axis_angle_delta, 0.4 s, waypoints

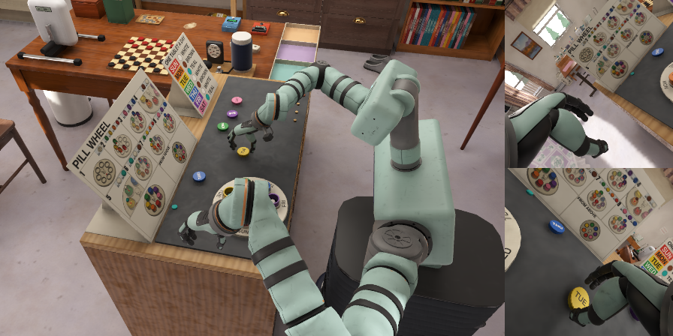R 550 -171 37, 0 0 -100, 100 -7 0, 46, tips 13 10 104, 18 69 105, 3 69 105. L 510 300 209, 0 0 -100, -100 7 0, 45, tips 13 -11 105, 18 -69 106, 3 -68 105. Camera 325 713 881, 15 -68 -72, -98 -22 1

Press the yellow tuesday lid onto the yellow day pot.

right position: 0.0 0.0 -1.3; gripper: 3.2; thumb: 0.0 0.8 0.0; index: 0.0 -0.7 0.0; middle: 0.0 -0.6 0.0
left position: 0.0 0.0 0.0; gripper: 4.6; thumb: 0.0 0.1 0.0; index: 0.0 0.0 0.0; middle: 0.0 0.0 0.1
